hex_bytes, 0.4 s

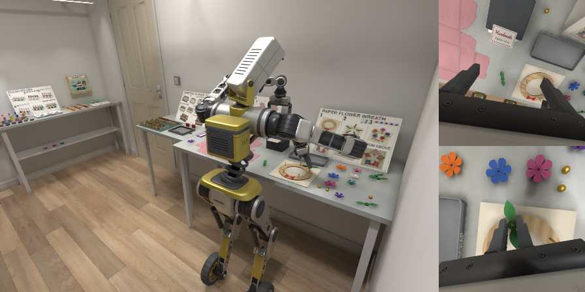R 455 613 1091, 41 90 -16, -36 0 -93, 17. L 338 419 1349, 0 100 0, 83 0 -56, 110. Base. Camera 672, -2 40 91, 100 4 0

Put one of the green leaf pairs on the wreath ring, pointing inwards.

7DC7FE858800800800EBA800800800800800800000800800800
